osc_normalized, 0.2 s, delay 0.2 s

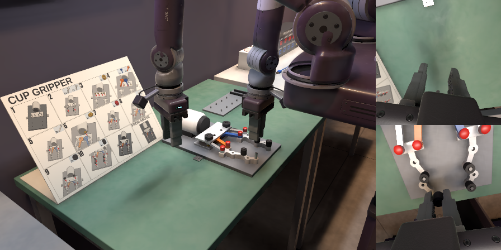R 228 86 94, 1 0 -100, -3 -100 0, 17. L 374 289 131, 0 0 -100, -92 39 0, 37. Base. Camera -127 858 571, 54 -69 -47, -79 -61 -2

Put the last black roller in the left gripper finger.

[-0.010, 0.013, -0.062, 0.000, 0.000, 0.000, 1.00, 0.000, 0.000, 0.000, 0.000, 0.000, 0.000, 0.22, 0.000, 0.000, 0.000]
